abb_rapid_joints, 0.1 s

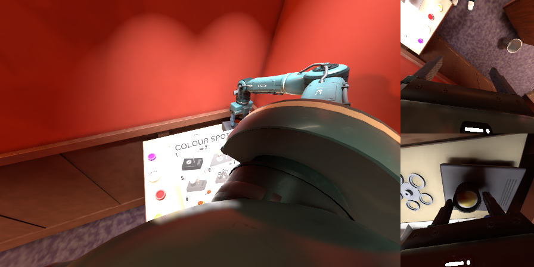R joints 56 93 -81 74 -81 68 3, 300 -654 106, -2 1 -100, -40 -92 0, 69. L joints 128 34 -94 86 -59 109 -124, 435 165 490, 0 0 -100, 0 100 0, 110. Torso joints 503. Base. Head -50 44. Camera 82 -63 585, 46 -55 -70, -77 -64 0
T_ROB_R: MoveAbsJ [56.0,93.4,-81.1,74.5,-80.7,67.8,2.8], vmax, fine, tool0;
T_ROB_R: g_MoveTo 69.0;
T_ROB_L: MoveAbsJ [127.8,34.3,-94.1,85.9,-59.2,108.9,-124.3], vmax, fine, tool0;
T_ROB_L: g_MoveTo 110.0;
Set_torso [503.5];
Set_base [0.0,0.0,0.0];
Set_head [-50.0,44.2];

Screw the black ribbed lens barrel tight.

T_ROB_R: MoveAbsJ [55.9,93.3,-81.2,74.4,-80.6,67.6,2.3], vmax, fine, tool0;
T_ROB_R: g_MoveTo 74.2;
Set_base [0.0,0.2,0.0];
